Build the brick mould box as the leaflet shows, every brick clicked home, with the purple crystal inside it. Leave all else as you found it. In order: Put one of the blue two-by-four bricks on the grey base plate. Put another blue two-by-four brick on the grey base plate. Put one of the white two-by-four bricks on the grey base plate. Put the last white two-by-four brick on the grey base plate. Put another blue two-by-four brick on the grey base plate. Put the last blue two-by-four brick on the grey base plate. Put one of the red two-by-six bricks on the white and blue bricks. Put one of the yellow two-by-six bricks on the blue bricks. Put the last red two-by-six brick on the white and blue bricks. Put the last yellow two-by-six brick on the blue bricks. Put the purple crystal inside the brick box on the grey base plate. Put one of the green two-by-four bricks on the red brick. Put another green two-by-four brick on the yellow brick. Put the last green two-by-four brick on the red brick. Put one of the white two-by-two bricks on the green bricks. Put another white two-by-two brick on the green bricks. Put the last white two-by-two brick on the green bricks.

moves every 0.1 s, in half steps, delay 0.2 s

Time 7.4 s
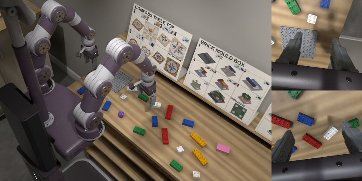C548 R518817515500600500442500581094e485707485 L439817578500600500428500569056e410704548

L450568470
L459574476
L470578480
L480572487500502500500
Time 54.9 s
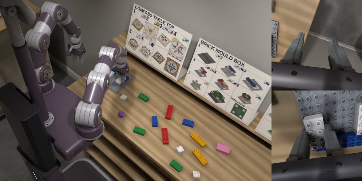C548 R483853585500600500424500565030e469755530 L417833603500600499416501554049e402717567

R498498497
R498500497
R496502498
R496502498
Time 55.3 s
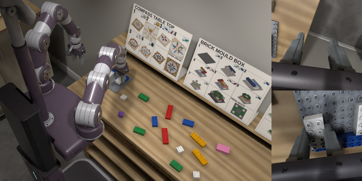C548 R482853585500600500424500565030e469755530 L417833603500600499416501554049e402717567

R498506497
R499508496500502500500
R499510496
R499510498
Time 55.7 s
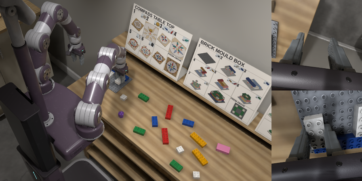C548 R482855585500600500424500565030e469756530 L417833603500600499416501554049e402717567

R499510498
R499506498
R500506497
hold
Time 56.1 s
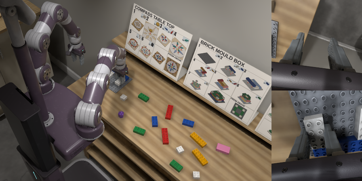C548 R482857585500600500425500566030e469758531 L417833603500600499416501554049e402717567

hold
hold
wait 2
R503500498
hold
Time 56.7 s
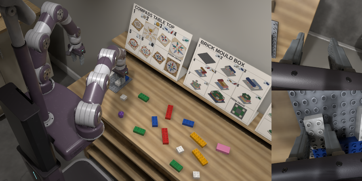C548 R482858585500600500425500566030e469759531 L417833603500600499416501554049e402717567

R503500498
hold
R500500497
R498502497
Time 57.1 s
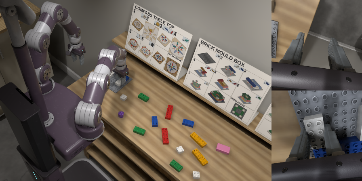C548 R482858585500600500425500566030e469759531 L417833603500600499416501554049e402717567

R498502497
hold
R500502497
hold
hold
